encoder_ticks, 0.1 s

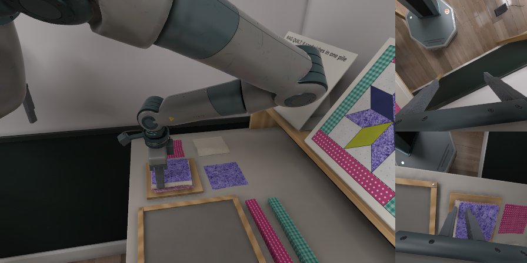R joints 52 51 -105 127 -148 69 -18, 381 -231 48, 16 5 -99, 94 31 17, 25. L joints 25 43 -34 127 55 -114 54, 443 276 193, 0 0 -100, 0 100 0, 128. Torso joints 861. Base. Camera -222 -438 598, 85 13 -51, 15 -99 1
2644,2633,852,3488,368,2830,1841,25,2336,2533,1660,3498,2674,747,2666,128,861,0,0,2048

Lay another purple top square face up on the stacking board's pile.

2648,2628,852,3480,387,2829,1834,25,2336,2533,1660,3498,2674,747,2666,128,861,0,0,2048
